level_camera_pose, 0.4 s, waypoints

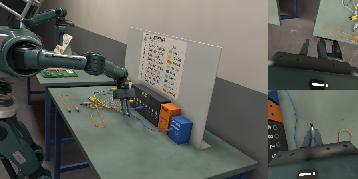R 17 498 1202, 25 86 -44, -87 0 -48, 13. L -483 258 1716, 0 100 0, 47 0 -88, 28. Base. Camera 572, 3 29 96, 99 -11 0
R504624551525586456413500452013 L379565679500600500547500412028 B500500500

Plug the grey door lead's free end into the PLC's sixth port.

R507619556543586474448500414000
